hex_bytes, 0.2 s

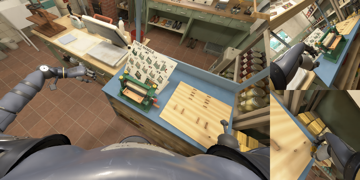R 522 687 10, 1 100 0, 95 0 -30, 18, tips 15 29 124, 24 62 125, 6 63 125, -10 40 61, -21 39 55. L -275 496 379, 41 90 15, -84 43 -32, 20, tips 15 -30 125, 24 -64 126, 7 -64 126, -10 -40 66, -22 -39 59. Base. Camera 746, 0 85 52, 100 0 0

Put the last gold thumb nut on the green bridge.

8007FE7D2800800800F6F7FE8127FC8008008008008008008017FF7EF7FC8027F3800800800800800800CB1800800800800800800800800800800800800800800800800800800
